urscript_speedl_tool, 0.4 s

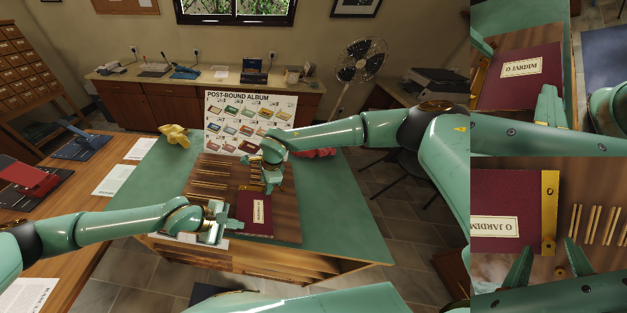R 115 501 337, 0 100 -1, -15 1 99, 48. L 14 516 195, 76 64 13, -22 43 -87, 0. Base. Head -7 46. Camera 572, 0 72 70, 100 0 0

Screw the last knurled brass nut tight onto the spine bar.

speedl(in_tool([-0.002, 0.000, -0.007, 0.00, 0.00, -1.94]), a=5) # right
rq_move(144) # right
speedl(in_tool([0.000, 0.000, 0.000, 0.00, 0.00, 0.00]), a=5) # left
rq_move(255) # left
set_base([0.000, 0.000, 0.000])
set_head([0.00, 0.00])
